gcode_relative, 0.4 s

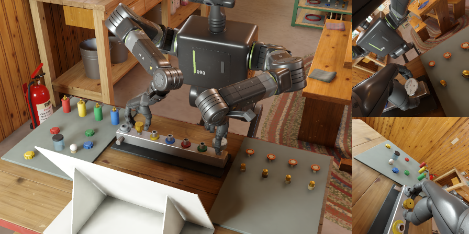R 509 -115 85, 0 0 -100, -12 -99 0, 37, tips 15 21 124, 24 72 125, 6 73 125, -10 41 60, -21 40 55. L 510 165 96, 0 0 -100, 99 14 0, 58, tips 15 -11 124, 24 -83 126, 7 -84 125, -10 -41 60, -22 -40 54. Base. Camera 1540 442 896, -77 -32 -56, -38 92 0

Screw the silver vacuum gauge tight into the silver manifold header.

T1 G91 G1 X0.0 Y0.0 Z0.0 A0.0 B0.1 C4.0 S37.5
T1 M100 (ring) 0.1 0.2 1.7
T1 M100 (little) -0.1 -0.8 2.7
T2 G91 G1 X0.0 Y0.0 Z0.0 A0.0 B0.0 C4.0 S58.3
T2 M100 (ring) 0.1 -0.3 0.6
T2 M100 (little) -0.5 -0.1 0.8
